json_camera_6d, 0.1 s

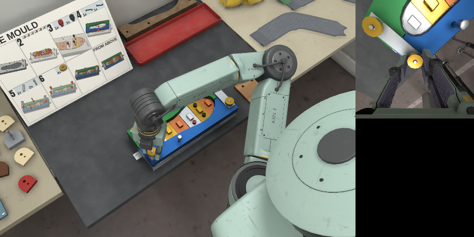R -78 94 1040, -2 50 87, 98 19 -9, 27. Base. Camera 1038, 2 -50 -87
{"arm": {"position": [-0.078, 0.094, 1.040], "rotation": [0.206, -0.848, 0.488, 0.978, 0.188, -0.087], "gripper": 0.027}, "base": [0.000, 0.000, 0.000]}

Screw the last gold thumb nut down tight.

{"arm": {"position": [-0.078, 0.095, 1.041], "rotation": [0.607, -0.685, 0.402, 0.795, 0.534, -0.289], "gripper": 0.041}, "base": [0.000, 0.000, 0.000]}
